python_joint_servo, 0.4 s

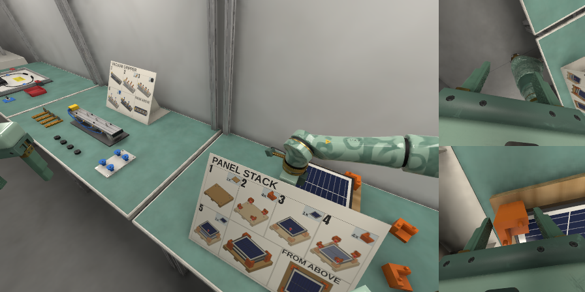R joints 75 63 -95 106 -130 85 -21, 409 -333 86, 0 -1 -100, 67 -74 0, 76. L joints 114 57 -105 101 138 -111 78, 457 316 315, 0 0 -100, -1 -100 0, 77. Torso joints 430. Base. Camera 119 -22 615, 72 -20 -66, -26 -96 0
right.servo_j([1.302, 1.096, -1.666, 1.843, -2.262, 1.482, -0.364])
right.gripper.move(0.076)
left.servo_j([1.998, 0.997, -1.830, 1.759, 2.402, -1.933, 1.357])
left.gripper.move(0.077)
torso.move(0.430)
base.move(0.000, 0.000, 0.000)

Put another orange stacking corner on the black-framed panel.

right.servo_j([1.347, 1.122, -1.656, 1.883, -2.257, 1.537, -0.378])
left.servo_j([1.998, 0.998, -1.830, 1.760, 2.402, -1.933, 1.357])
